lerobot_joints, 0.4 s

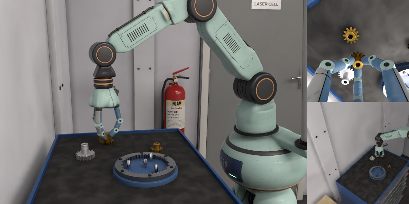R joints -1 29 85 0 59 -114, 546 6 57, 0 0 -100, -42 91 0, 17, tips 0 -17 146, 15 8 146, -13 7 146. Torso joints 289. Base. Camera 709 926 364, -33 -92 -22, -94 33 0
{"j1.pos": -0.7, "j2.pos": 29.4, "j3.pos": 84.8, "j4.pos": -0.2, "j5.pos": 59.0, "j6.pos": -114.0, "grip.pos": 12, "thumb_x.pos": 0.0, "thumb_y.pos": -16.8, "thumb_z.pos": 146.1, "index_x.pos": 14.9, "index_y.pos": 8.4, "index_z.pos": 145.9, "middle_x.pos": -13.1, "middle_y.pos": 7.4, "middle_z.pos": 146.4, "t1.pos": 289.1, "forward.pos": 0.0, "left.pos": 0.0, "turn_left.pos": 0.0}

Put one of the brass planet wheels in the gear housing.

{"j1.pos": -9.8, "j2.pos": 25.1, "j3.pos": 88.6, "j4.pos": -1.7, "j5.pos": 60.0, "j6.pos": -108.9, "grip.pos": 1, "thumb_x.pos": 0.0, "thumb_y.pos": -7.8, "thumb_z.pos": 142.1, "index_x.pos": 3.9, "index_y.pos": 2.4, "index_z.pos": 139.9, "middle_x.pos": -1.1, "middle_y.pos": 0.4, "middle_z.pos": 139.4, "t1.pos": 289.1, "forward.pos": 0.0, "left.pos": 0.0, "turn_left.pos": 0.0}
